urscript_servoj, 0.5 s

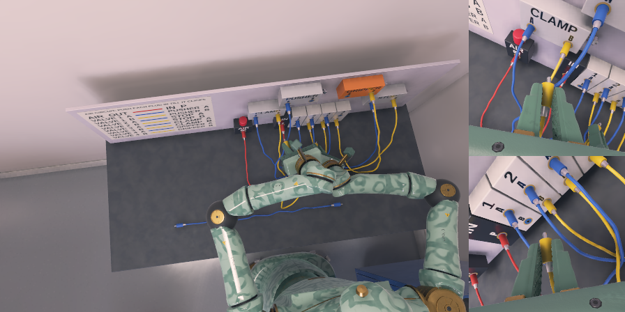R joints 96 27 -99 106 58 -86 -32, 613 -74 141, 74 5 -67, -33 -84 -42, 13. L joints 99 15 -74 99 95 -136 -44, 599 58 290, 67 18 -72, 24 -97 -1, 13. Torso joints 251. Base. Camera 354 263 1305, 23 -3 -97, -13 -99 0
servoj([1.6724, 0.4727, -1.7364, 1.8464, 1.0109, -1.5088, -0.5536]) # right
rq_move(225) # right
servoj([1.7304, 0.2601, -1.2986, 1.7312, 1.6623, -2.3749, -0.7732]) # left
rq_move(226) # left
set_torso([0.251])
set_base([0.000, 0.000, 0.0000])

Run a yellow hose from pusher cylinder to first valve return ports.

servoj([1.5503, 0.4295, -1.7751, 1.4871, 0.7073, -0.7877, -1.0318]) # right
rq_move(255) # right
servoj([1.7301, -0.0165, -1.1724, 1.2317, 1.2938, -1.9386, -1.4395]) # left
rq_move(255) # left
set_base([0.000, 0.000, -0.0001])
